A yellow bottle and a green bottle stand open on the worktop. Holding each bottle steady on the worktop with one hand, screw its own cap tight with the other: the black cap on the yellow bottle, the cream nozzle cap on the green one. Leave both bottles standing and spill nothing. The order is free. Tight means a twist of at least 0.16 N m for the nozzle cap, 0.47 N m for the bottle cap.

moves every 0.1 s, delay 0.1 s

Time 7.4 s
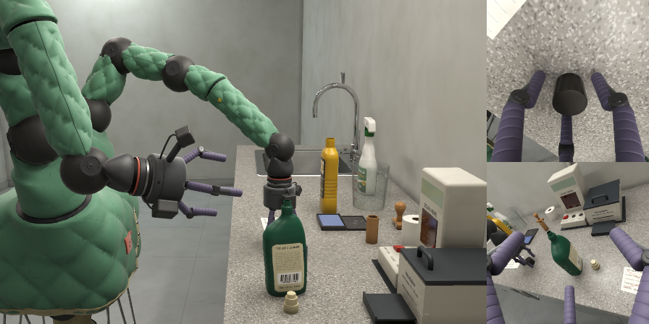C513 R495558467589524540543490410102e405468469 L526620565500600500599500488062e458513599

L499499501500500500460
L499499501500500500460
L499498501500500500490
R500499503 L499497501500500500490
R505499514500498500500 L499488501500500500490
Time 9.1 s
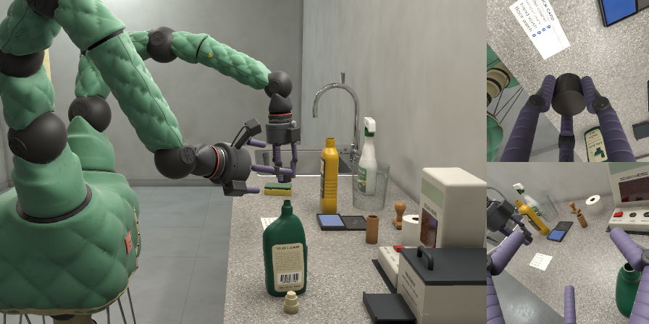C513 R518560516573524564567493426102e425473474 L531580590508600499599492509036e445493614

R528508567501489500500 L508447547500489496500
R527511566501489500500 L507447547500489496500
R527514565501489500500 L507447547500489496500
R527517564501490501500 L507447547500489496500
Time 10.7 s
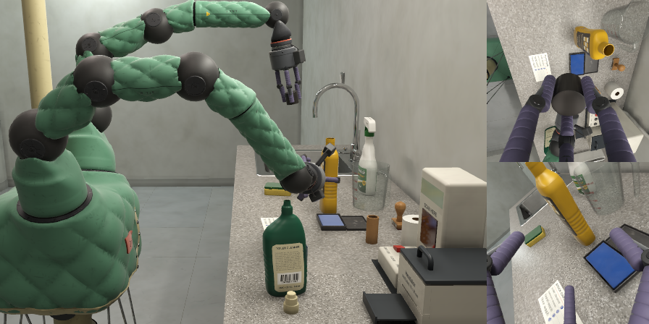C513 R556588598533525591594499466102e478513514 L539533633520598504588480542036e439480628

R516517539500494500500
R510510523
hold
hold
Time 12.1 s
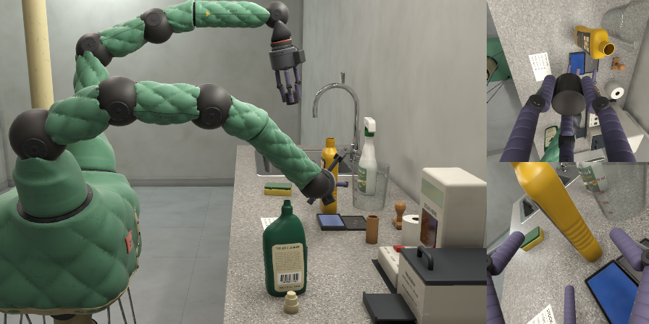C513 R563595613526524593596500474102e483527526 L539533632520598504588480542036e438480628

R500500507
R502502517
R505505529
R507507536 L499498499
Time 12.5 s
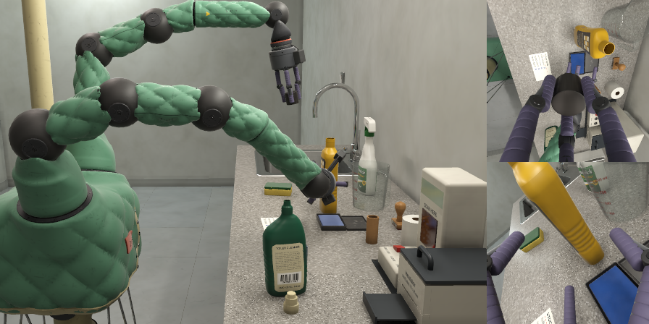C513 R563596616525524594596500474102e483529527 L539533632520598504588480542036e438480628

R508508539
R508508538
R507507534
R506506528
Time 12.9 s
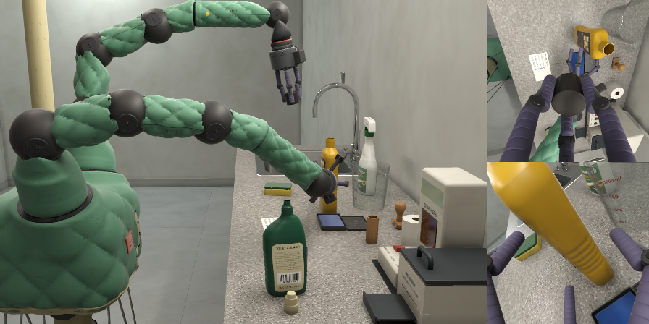C513 R566599629525525594597500474102e483538537 L539533632520598503588480542036e438480628

R504504521
R503502515
R501500508
hold
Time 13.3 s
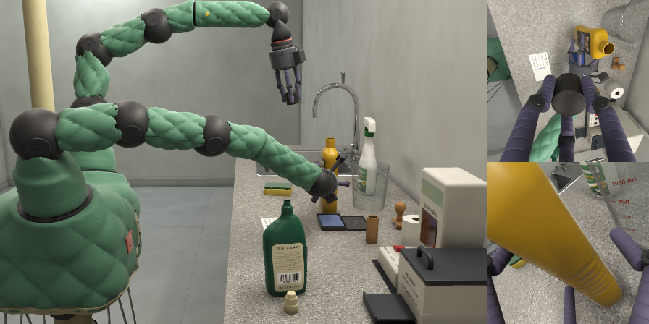C513 R569601636525525594597500474102e482547543 L539533632520598504588480542036e438480628

hold
R498498499500500500460
R498498499500500500460
R498498499500500500460
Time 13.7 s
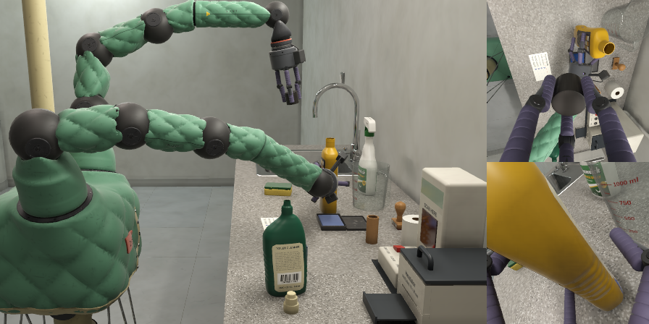C513 R569601637525525594596500474102e482548545 L539533632520598503588480542036e438480628

hold
R498497499501500500460
R498498498501500500462
R498498498500500500500
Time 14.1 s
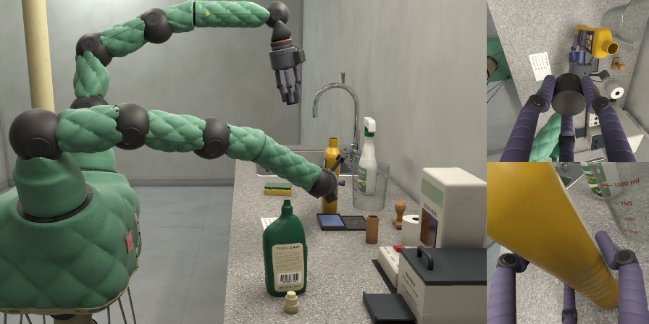C513 R569601637525524594597500474067e482548545 L539533632520598503588480542036e438480628

hold
L499499499
R497495499 L505505500
R495492499 L513513502
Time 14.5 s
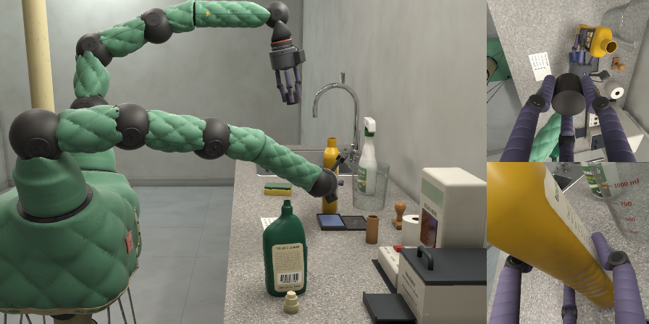C513 R569601637525524594597500474064e482549545 L539533632520598503588480542036e439480628

R487488498 L522523503
R478486498 L527528504
R466488497 L525527503
R459494496 L520521503
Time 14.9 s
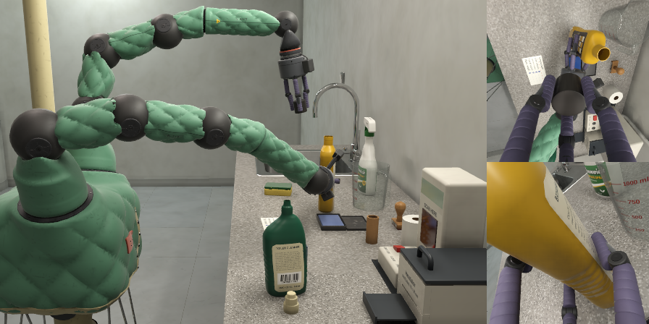C513 R565599637526525593596500473064e482542543 L546541633519598503589481542036e445484628

R464501497 L512513502
R476504498
R488506499
R494505499
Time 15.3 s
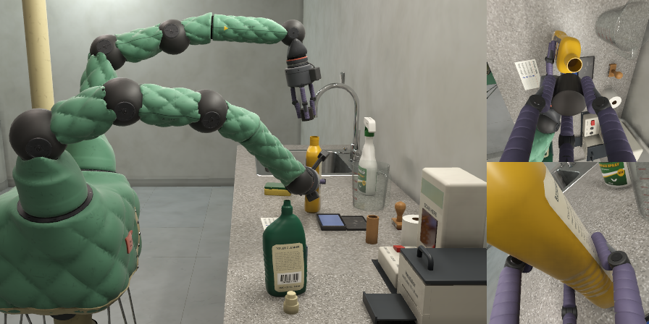C513 R555600637526525593596500474064e480532541 L551546634520598503588480542036e450488628

hold
hold
hold
L505515501501500499500
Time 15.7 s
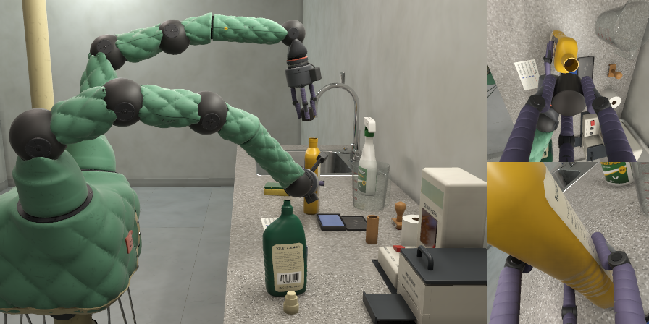C513 R554601636525524594597500474064e480533541 L551546634520598504588480542036e450488627

L510531502
L509538502e513521500
L505532501e509518500
L501522500500500499500
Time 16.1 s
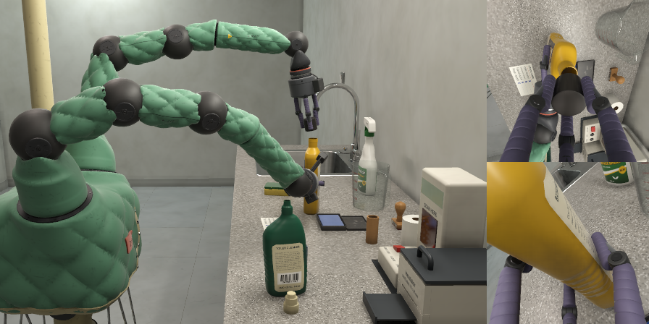C513 R554601636525524594597500474064e480533541 L554555635520598504588480542036e453492628

L499516499500499499500
L500510499498493499500
L502506499497485499500
L504502500496479499500
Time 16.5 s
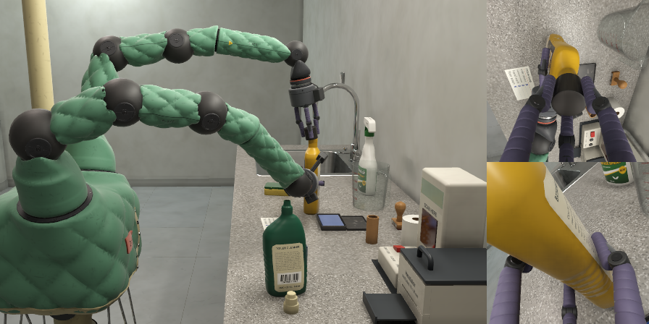C513 R554601636525524594597500474064e480533541 L554561635521598504586479546036e453495628

L504501500495477500500
L504501500495478504500
L503502500495480509500
L502501500496482512500
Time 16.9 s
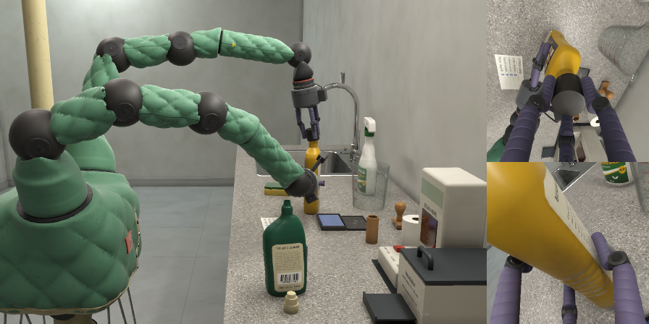C513 R554601637525524594596500474064e480533541 L556562635518598503573484567036e456496627

L501502499496482513500
L499503499497483511500
L498506499498485508500
L497508499499490505500
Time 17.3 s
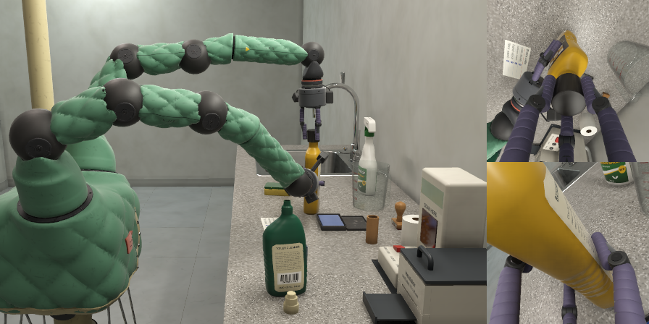C513 R554601636525524594596501474064e480533541 L556563635503600501560497580036e465502626

L498510499
L498507499
hold
hold
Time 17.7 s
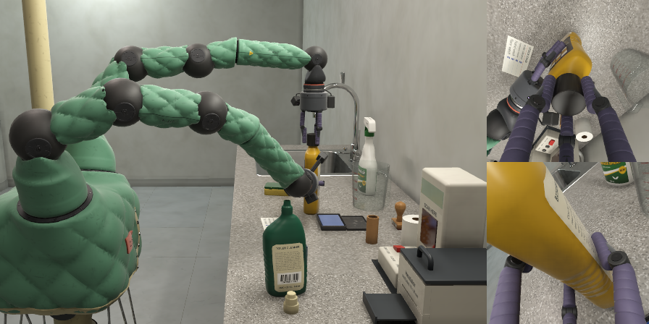C513 R554601636525524594597500474064e480533541 L556566635500600500554500584036e468505626

hold
L499501500501523500500
L499501499501546500500e503504499
L499501499501564500500
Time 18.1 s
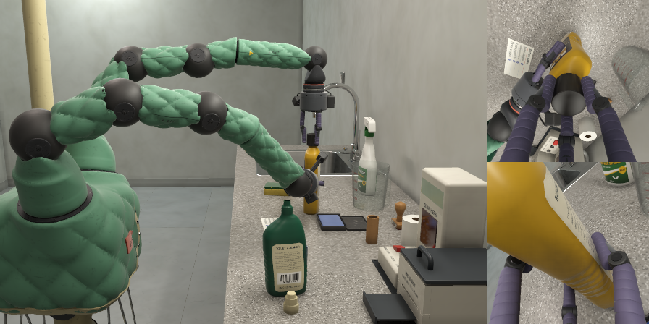C513 R554601636525524594597500474064e480533541 L556566635500600500563500577036e468505626

L498501499500571500500
L498500499500573499500
L498500499500574499500
L498500499500574500500e504501501
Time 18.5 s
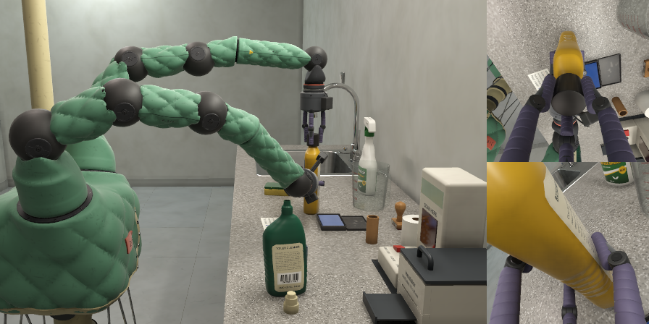C513 R554601636526524594596500474064e480533541 L556566636500600500599500511036e468504627

L499500498500574500500
L498500498500574500500
L498500498500574500500
L498500498500574500500
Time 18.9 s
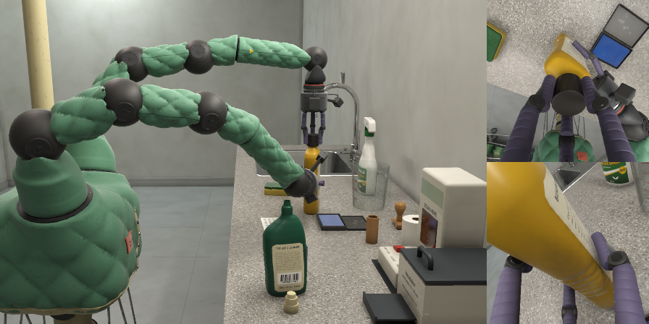C513 R554601636526524594596500474064e480533541 L556566636500600500575500434036e468502628

L498500498500574500500e504503500
L498500498500574500500
L497500498500573500500
L497500499500573501500
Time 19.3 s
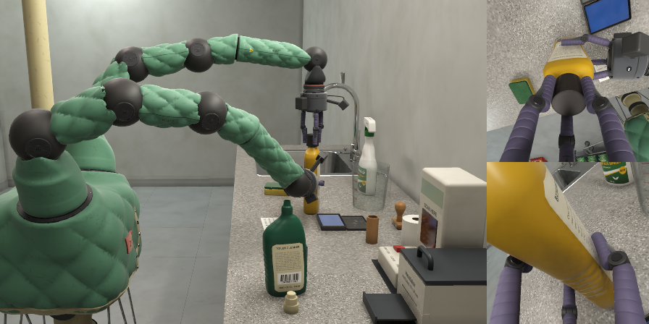C513 R554601636526524594596499474064e480533541 L556566636501600500501500400036e468501628

L497500499500573501500
L498500499500574501500
L497499499500574501500
L497499499500573501500
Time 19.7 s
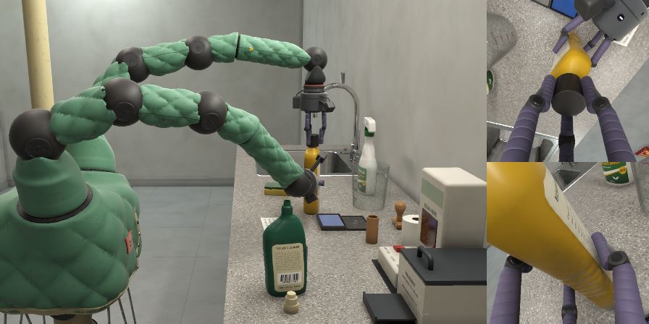C513 R554601637526524594597499474064e480533541 L556566635501600500427500432036e468500629

L497499499500573501500e505505499
L497499499501573501500
L497499499501573501500
L497499500501573501500
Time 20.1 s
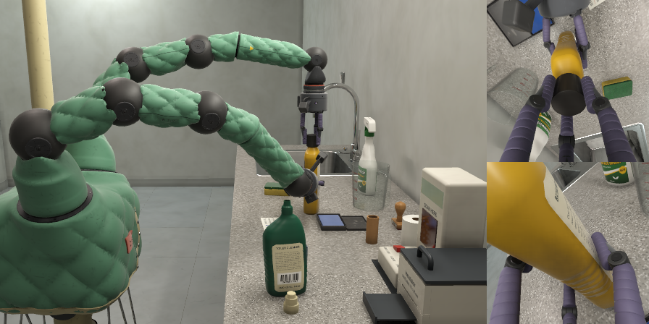C513 R554601637526524594597499474064e480533541 L556567635500600500400501507036e468499629

L498499500501574501500
L498499500501574501500
L498499500501570501514
L498499500501550501512
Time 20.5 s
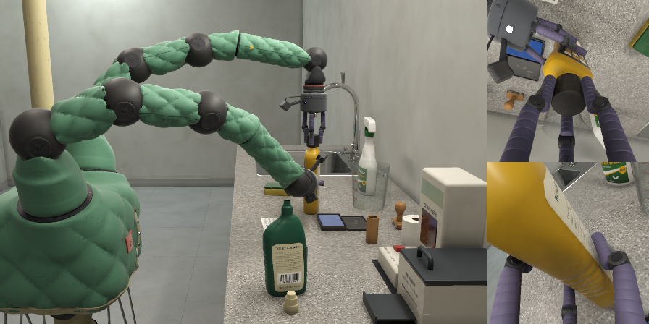C513 R554601637525524594597500474064e480533541 L556567635500600500438500579036e468497629

L498499500501528500500
hold
L499497499501500500500
L499497499501479500500
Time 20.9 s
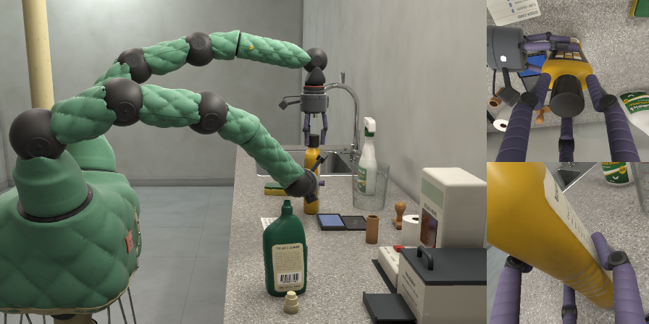C513 R554601636525524594597500474064e480533541 L556567636500600500468500595049e468497630

L499498498500458500500e504510497
L498498499500441500500
L498498499500435500500
L498498499500432500500
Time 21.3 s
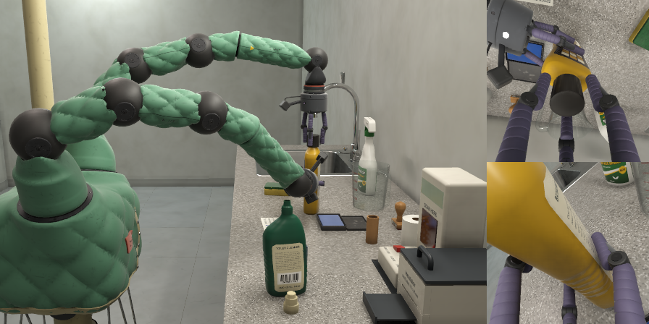C513 R554601636525524594597500474064e480533541 L556567636500600500429499571048e468498629

L498498498500432500500
L498498498500432500500
L499498499500435500500
L499498499500453500500
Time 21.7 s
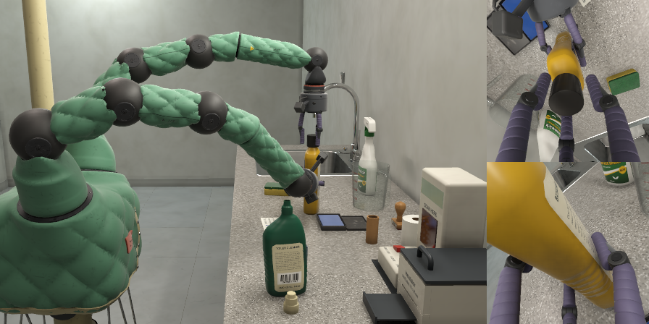C513 R554601636525524594597500474064e480533541 L556567635499600500400499502048e468499629

L498499499500474500500
hold
L498498499500497500460
L499498499500499500460
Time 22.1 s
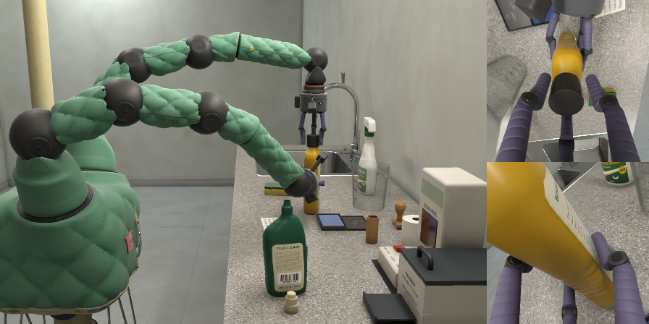C513 R554601636525524594597500474064e480533541 L556567636499600500404499470048e469499629

L499498499500500500460
hold
hold
L498498499500500500460
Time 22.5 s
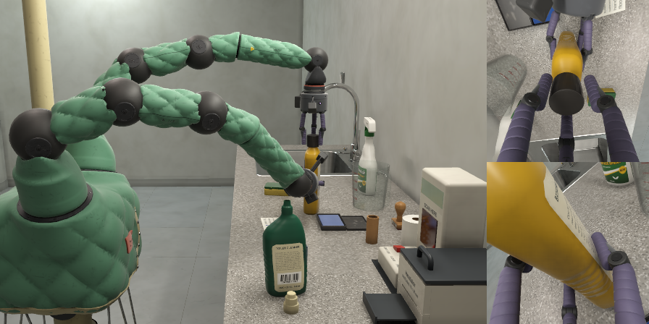C513 R554601637525524594597500474064e480533541 L556567636499600499405499470039e469499629

L498498499500500500463
hold
L498498499500503500500
L498498499500518500500e503508498
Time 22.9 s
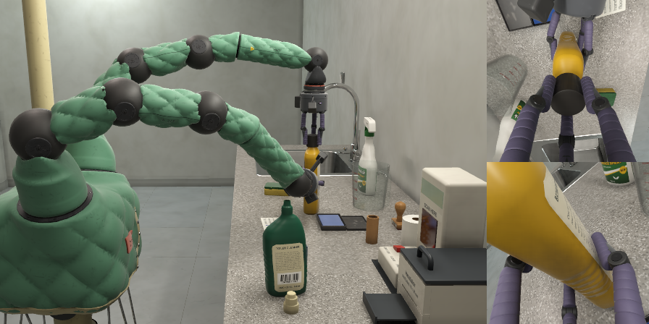C513 R554601637525524594597500474064e480533541 L556567636499600499405499470036e469499629

L498499499501535500500
L498499499501549500500
L498499499500554500500
L498499499500556500500
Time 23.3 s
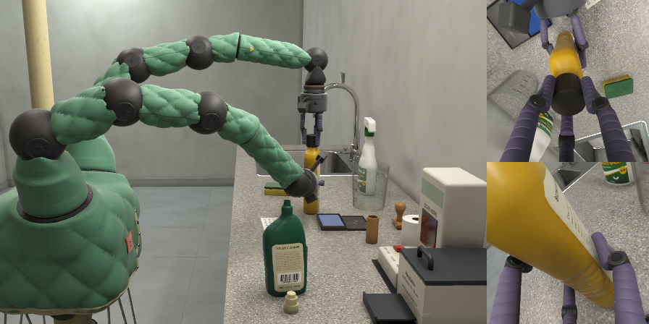C513 R554601637525524594597499474064e480533541 L556567635499600500400499508036e469499629

L498499499500554500500
L498499499500539500500
L498499499500523500500
hold
